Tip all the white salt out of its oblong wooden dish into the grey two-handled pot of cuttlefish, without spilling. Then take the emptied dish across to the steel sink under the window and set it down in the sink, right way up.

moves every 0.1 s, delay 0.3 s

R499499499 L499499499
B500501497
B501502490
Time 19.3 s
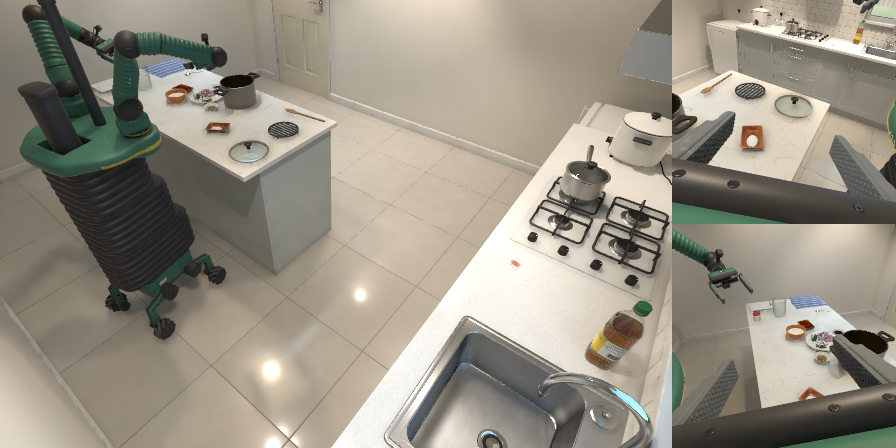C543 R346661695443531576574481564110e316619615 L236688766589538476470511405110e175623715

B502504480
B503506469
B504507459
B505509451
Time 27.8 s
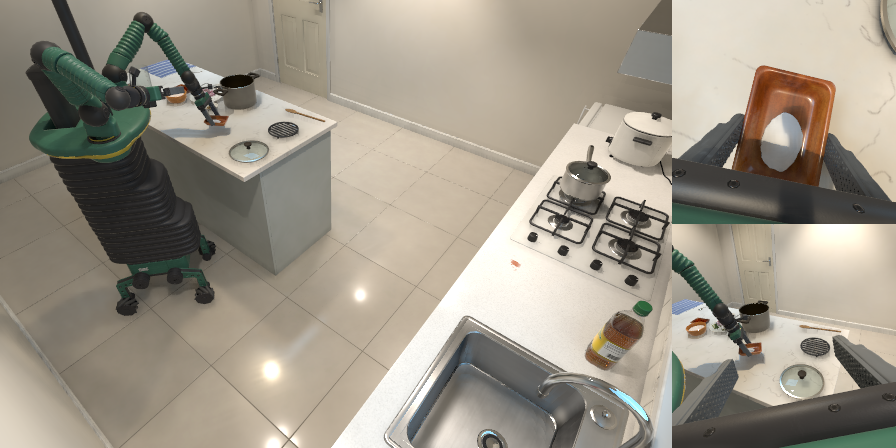C543 R341662614522531592597481483110e259619587 L327776770538593496491500400088e261645778

hold
hold
L498487500
L498476501e524465455
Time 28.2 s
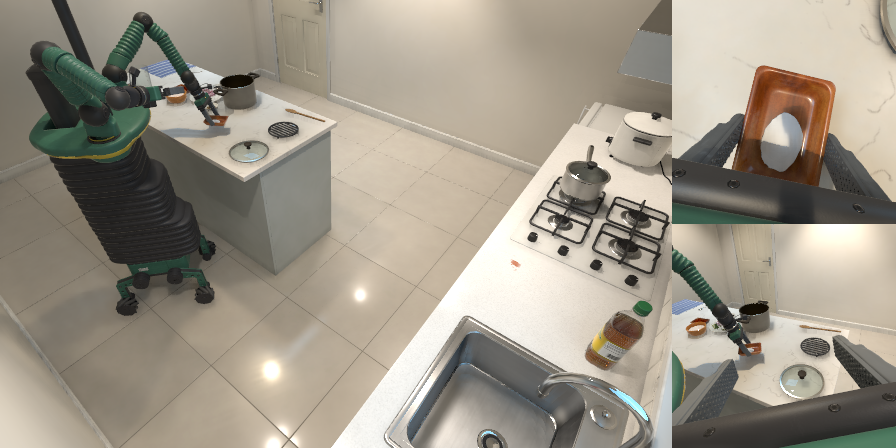C543 R341662614522531592597481483110e259619587 L327776770538593497491500400088e261645779

L499469504e535459435
L502465507501499500500e526467438
L500465508502499501500e512475453
L499463517502499502500e504481462
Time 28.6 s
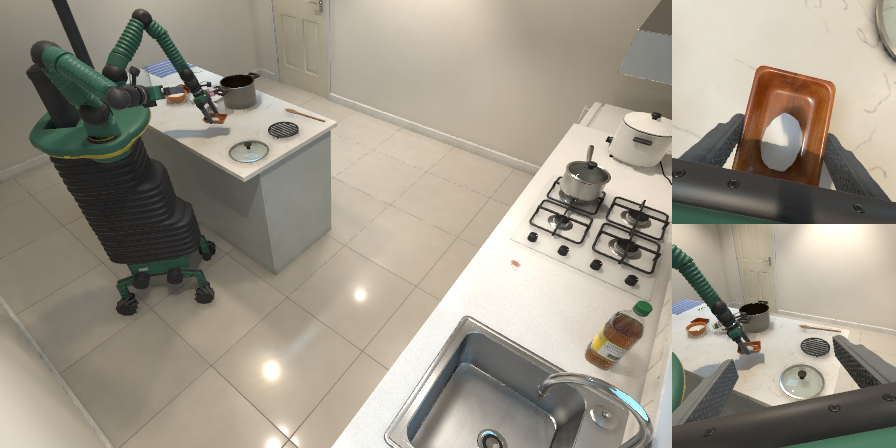C543 R341661614522532592597481483110e259619587 L327770771538592496491500400088e268634763

L498460528502500503500
L497462538503500503500
L498467544504499504500
L499474549505499504500
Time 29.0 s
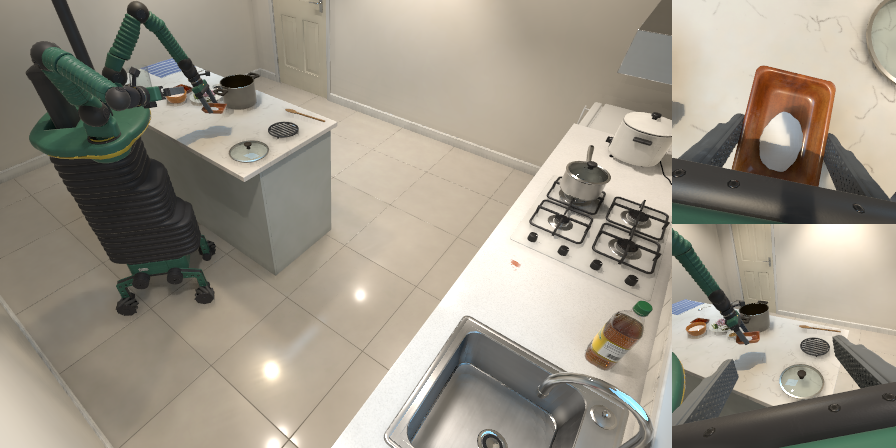C543 R341662613522531592597481483110e259619587 L327756775537593498492501400088e271626749

L499480552506499504500
L498484554506500505500
L498487554506500505500
L498490555507499505500
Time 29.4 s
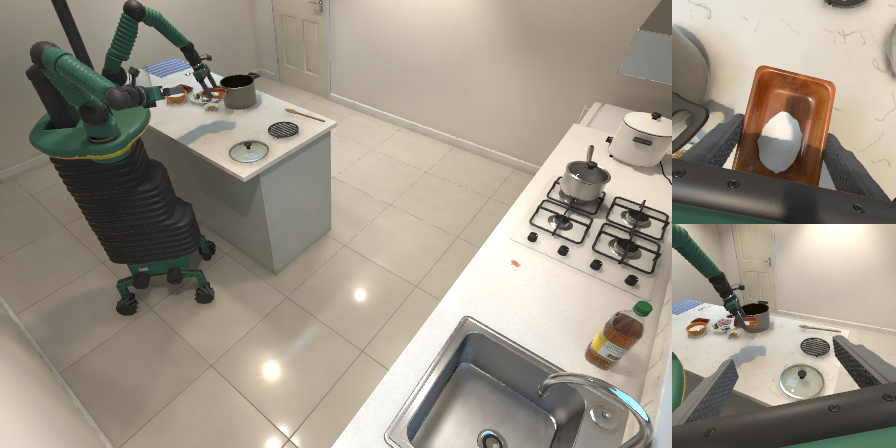C543 R341662613522531592597481483110e259619587 L327742793532595503492506400088e271625744

L498493555507499505500
L499494555507500505500
L499495555508500505500
L498496556508499505500
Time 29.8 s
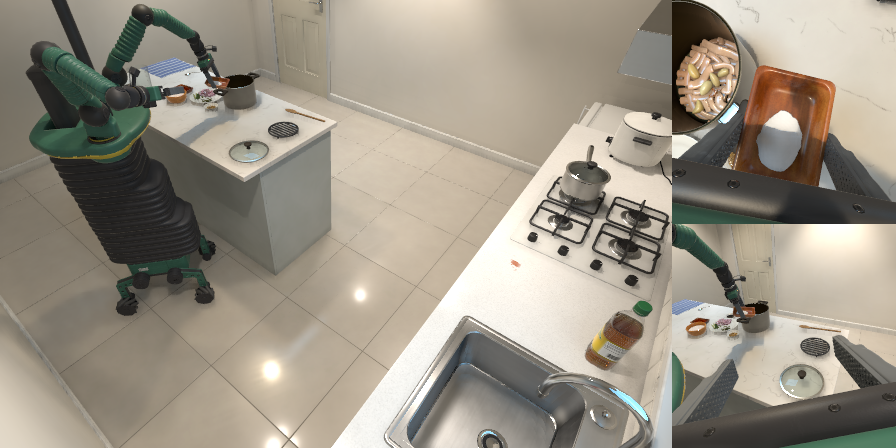C543 R341662614522531592597481483110e259619587 L327737816525596511492514401088e277631749

L498497555508499505500
L498498552508500505500
L499498548508500505500
L499498538507500504500
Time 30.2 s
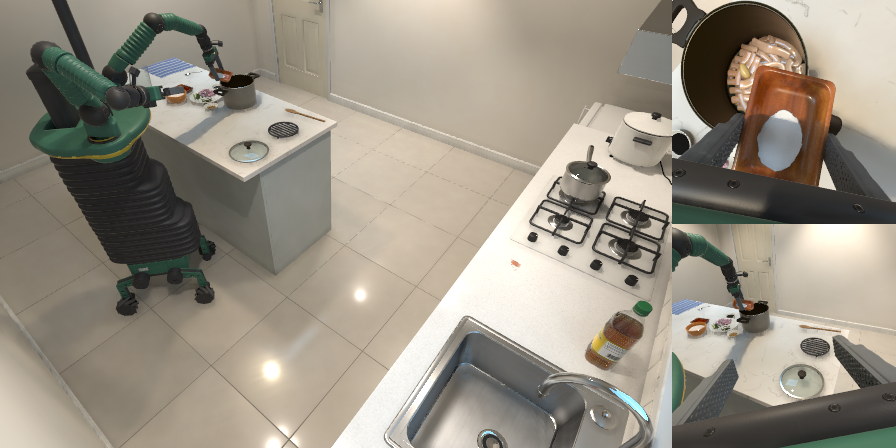C543 R341662614522531592597481483110e259619587 L326735839516597521491522403088e283643759

L499498526505500502500
L499498514503500501500
hold
hold
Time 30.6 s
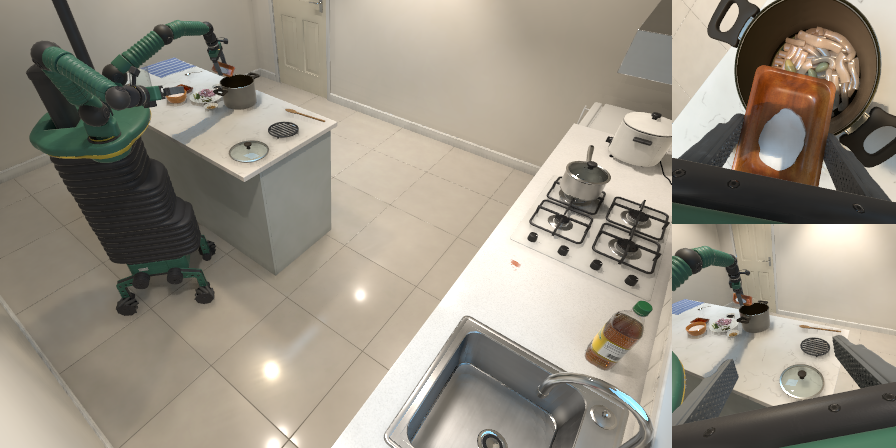C543 R341661614522532592597481483110e259619587 L326735861508595531489531406088e284661772

hold
hold
hold
hold
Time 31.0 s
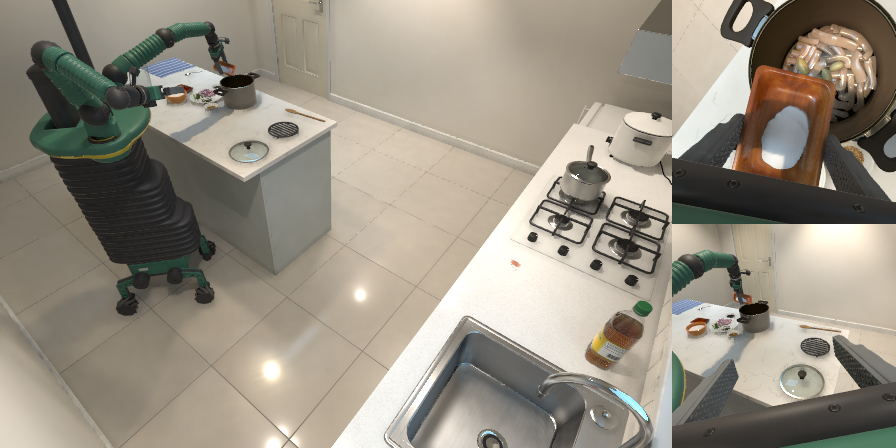C543 R341661614522532592597481483110e259619587 L326735863507594532488533406088e284662773

L500497498
hold
hold
hold
